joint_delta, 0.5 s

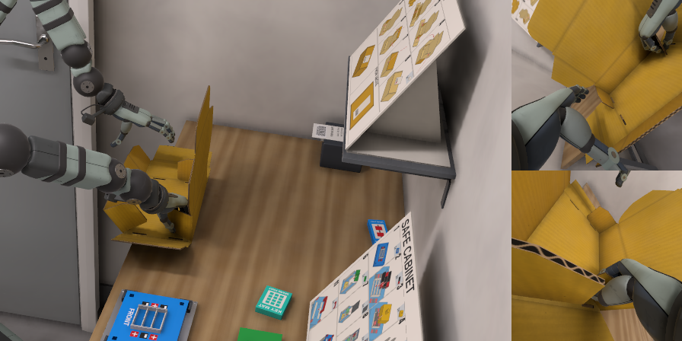R joints 108 -4 40 67 6 -11 -64, 611 89 797, 19 2 -98, 44 89 11, 0, tips 13 35 104, 18 45 105, 4 45 104, -11 45 102. L joints 154 11 -8 131 1 27 -7, 488 283 875, 19 3 -98, -97 -14 -19, 81, tips 12 31 89, 18 -110 89, 3 -111 91, -10 -111 88. Torso joints 615. Base. Camera 855 -1189 1812, -5 84 -54, 99 13 10

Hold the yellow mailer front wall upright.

R488499496493501497499500t505524488i498482490m500491496r501495498 L390561502508428712425499t500500500i500500500m500500500r500501500 B500500500
